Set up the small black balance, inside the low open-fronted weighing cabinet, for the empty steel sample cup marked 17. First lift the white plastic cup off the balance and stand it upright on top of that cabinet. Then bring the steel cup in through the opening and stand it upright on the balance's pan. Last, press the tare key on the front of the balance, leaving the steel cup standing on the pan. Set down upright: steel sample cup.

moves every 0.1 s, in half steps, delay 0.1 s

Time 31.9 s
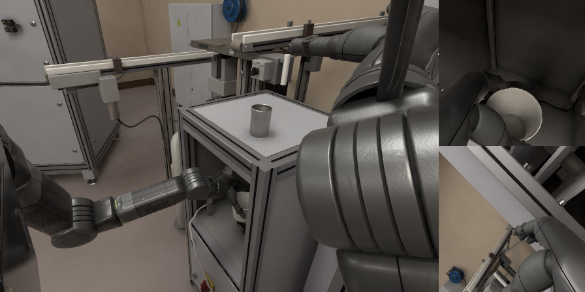C529 R538506327482493598595472515096t515488623i521606624m504606625r487607622l472604602e547586249 L520642395561578484473500404079t515501625i521406626m504409626r488411622l473409609e407615353

L420484421498538500500
L424464425498540500500
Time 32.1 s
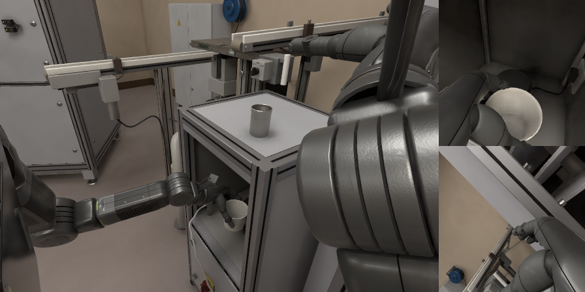C529 R538506327482493598595472515096t515488623i521606624m504606625r487607622l472604602e547587248 L512642387559578477462501407079t515501625i521406626m504409626r488411622l473409609e396612355

L429440434500538500500
L434422441500536500500
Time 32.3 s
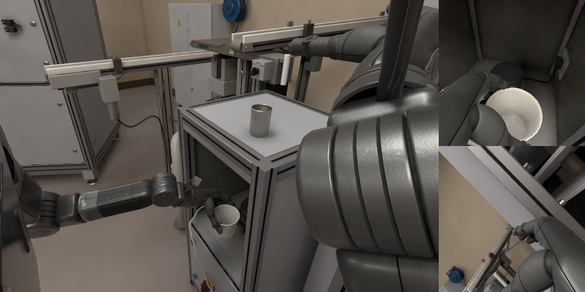C529 R538506327482493598595472515096t515488623i521606624m504606625r487607622l472604602e547586249 L504638379555578469450500413079t515501625i521406626m504409626r488411622l473409609e386607359

L443408450498534500500
L450402456498532500500
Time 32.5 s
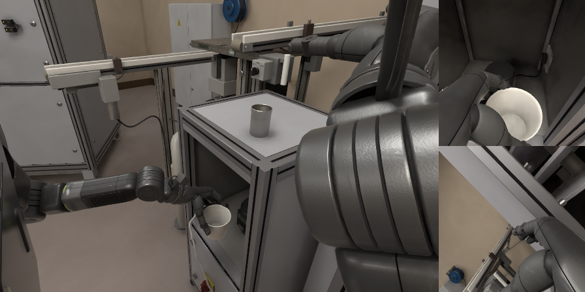C529 R537506327482493598595472515096t515488623i521606624m504606625r487607622l472604602e547586249 L499632375552578464443501418079t515501625i521406626m504409626r488411622l473409609e382603362

L458394463500530500500
L463390466500528500500e469400567
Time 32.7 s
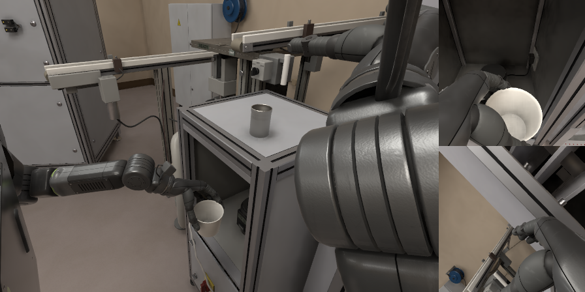C529 R537506327482493598595472515096t515488623i521606624m504606625r487607622l472604602e547587249 L493620369547577457432500426079t515501625i521406626m504409626r488411622l473409609e374591371

L469386472500524500500
L474384477498520500500
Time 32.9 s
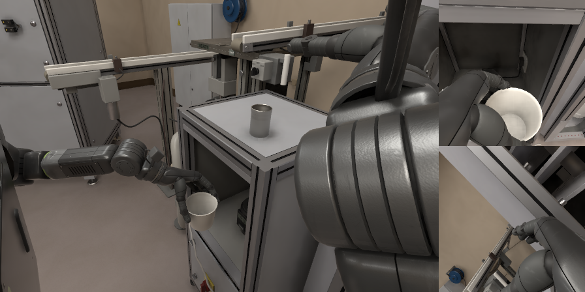C529 R537506327482493598595472515096t515488623i521606624m504606625r487607622l472604602e547586249 L489609365543578454426501433079t515501625i521406626m504409626r488411622l473409609e372581377

L478380483498518500500
L483380490500516500500
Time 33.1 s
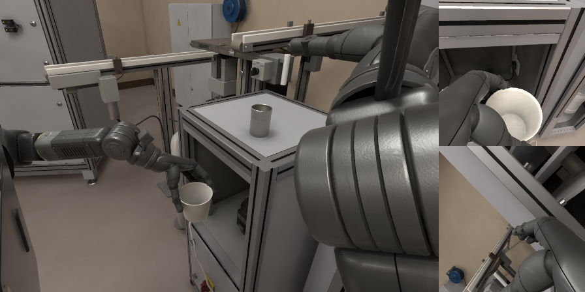C529 R537506327482493598595472515096t515488623i521606624m504606625r487607622l472604602e547587249 L487601364540577451423500436079t515501625i521406626m504409626r488411622l473409609e371576379

L490378499500514500500
L495380508500512500500
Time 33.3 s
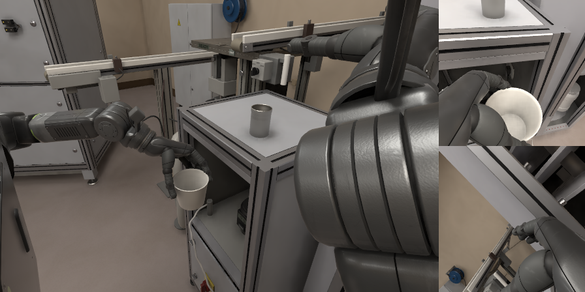C529 R537506327482493598595472515096t515488623i521606624m504606625r487607622l472604602e547587249 L485586363537578449419500442079t515501625i521406626m504409626r488411622l473409609e370562385

L499382524500510500500
L506388539500508500500
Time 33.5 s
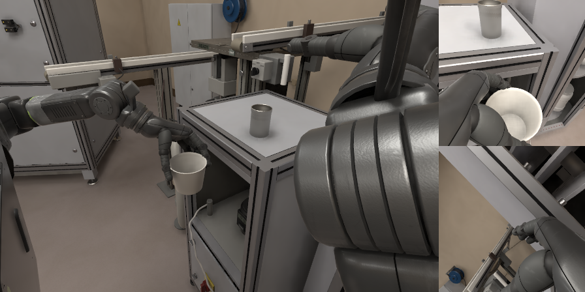C529 R537506327482493598595472515096t515488623i521606624m504606625r487607622l472604602e547587249 L484574364535578448417500445079t515501625i521406626m504409626r488411622l473409609e372557388

L512400558
L518412572
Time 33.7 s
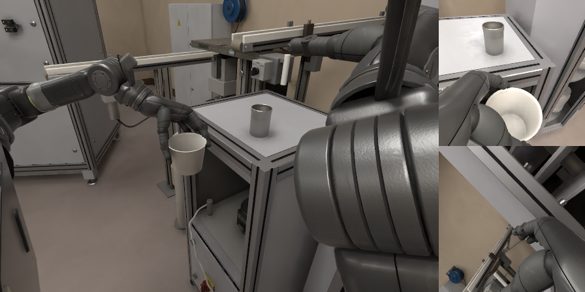C529 R537506327482493598595472515096t515488623i521606624m504606625r487607622l472604602e547587249 L484566367534578447416500446079t515501625i521406626m504409626r488411622l473409609e374556389

L523432587
L526448597500498500500
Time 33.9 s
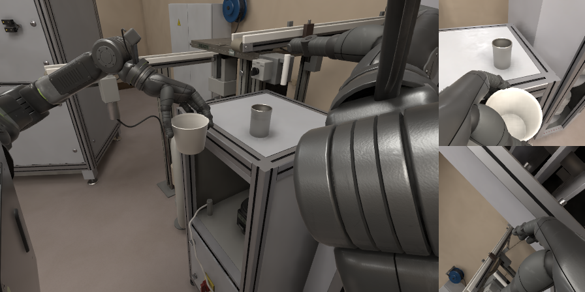C529 R537506327482493598595472515096t515488623i521606624m504606625r487607622l472604602e547586249 L486555377533578446415500447079t515501625i521406626m504409626r488411622l473409609e383558393

L529462606500496500500
L531474608500494500500
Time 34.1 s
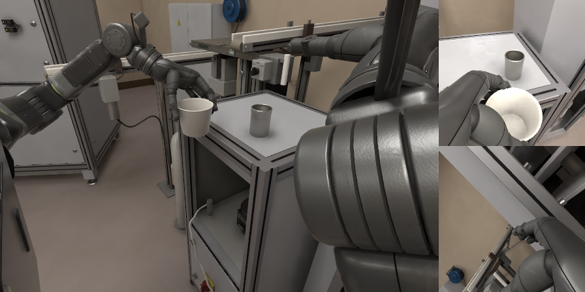C529 R537506327482493598595472515096t515488623i521606624m504606625r487607622l472604602e547586249 L488552385533577446415500447079t515501625i521406626m504409626r488411622l473409609e386559394

L532486610500494498500
L532494610502494498500
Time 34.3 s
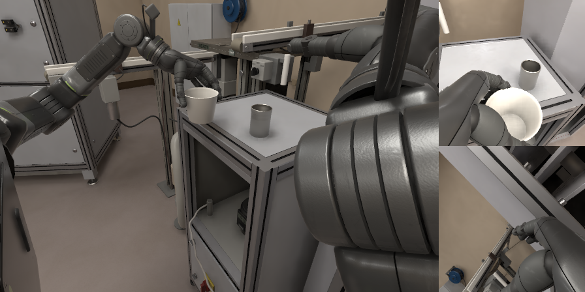C529 R537506327482493598595472515096t515488623i521606624m504606625r487607622l472604602e547586249 L492549399534577446416499445079t515501625i521406626m504409626r488411622l473409609e396560397

L532502610502492500500
L533508604502492500500
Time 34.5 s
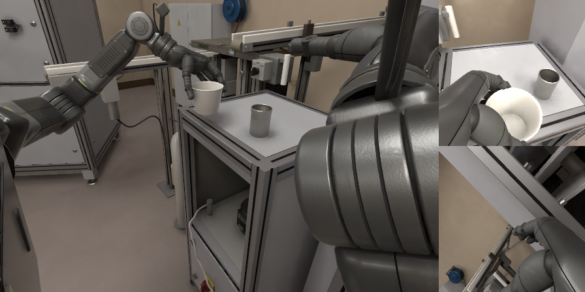C529 R538506327482493598595472515096t515488623i521606624m504606625r487607622l472604602e547586249 L495548410536577447417500444079t515501625i521406626m504409626r488411622l473409609e403560398

L532518590502492500500
L528526571
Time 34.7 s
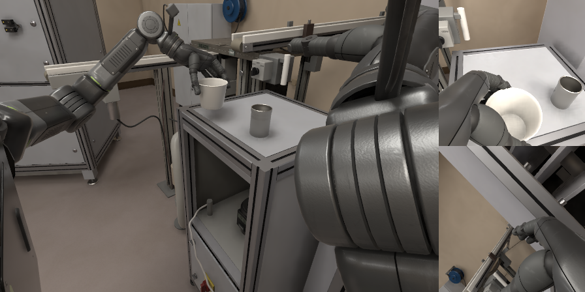C529 R538506327482493598595472515096t515488623i521606624m504606625r487607622l472604602e547586249 L498550421536577448418500442079t515501625i521406626m504409626r488411622l473409609e409559399

L518532542
L506532517
